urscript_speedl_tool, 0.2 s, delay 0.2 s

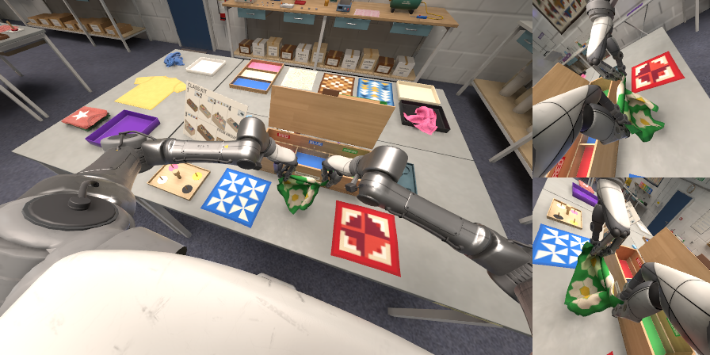R 220 539 361, 0 100 0, -50 0 86, 0, tips 17 40 136, 24 55 136, 7 54 137, -12 51 131. L 66 548 394, 0 100 -1, -99 0 -13, 0, tips 17 -43 135, 27 -55 136, 7 -56 138, -11 -49 130. Base. Head 20 54. Camera 743, 0 82 58, 100 0 0

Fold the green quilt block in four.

speedl(in_tool([-0.029, -0.004, -0.101, 0.00, -0.02, 0.14]), a=5) # right
rq_move(255) # right
set_thumb([0.000, 0.000, 0.000]) # right
set_index([0.000, 0.000, 0.000]) # right
set_middle([0.000, 0.000, 0.000]) # right
set_ring([0.000, 0.000, 0.000]) # right
speedl(in_tool([-0.042, -0.027, -0.112, -0.02, 0.01, -0.31]), a=5) # left
rq_move(255) # left
set_thumb([0.000, 0.000, 0.000]) # left
set_index([0.000, 0.000, 0.000]) # left
set_middle([0.000, 0.000, 0.000]) # left
set_ring([0.000, 0.000, 0.000]) # left
set_base([0.000, 0.000, 0.00])
set_head([0.00, 0.00])
